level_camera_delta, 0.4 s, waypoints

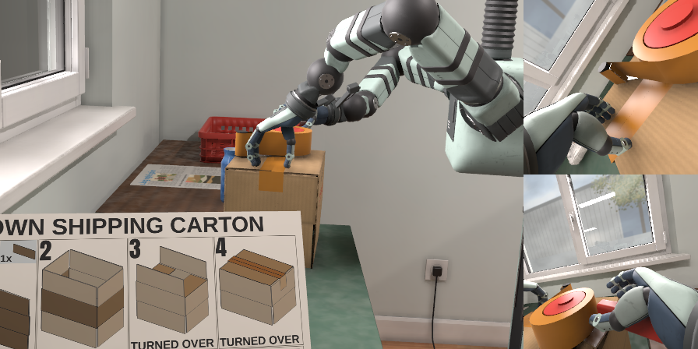R 79 264 1750, -37 35 -86, -92 -27 28, 50, tips 12 8 104, 18 70 105, 3 71 106, -11 71 102. L 35 308 1519, 0 100 0, 98 0 -22, 47, tips 13 -10 105, 18 -70 105, 3 -69 105, -10 -71 102. Base. Camera 1274, 1 22 98, 100 -4 0

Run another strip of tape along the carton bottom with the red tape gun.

R497516503523518459501t500500500i500500500m500500500r500500500 L501503499500500500502t500501500i500500500m500499500r500500500 B500500500
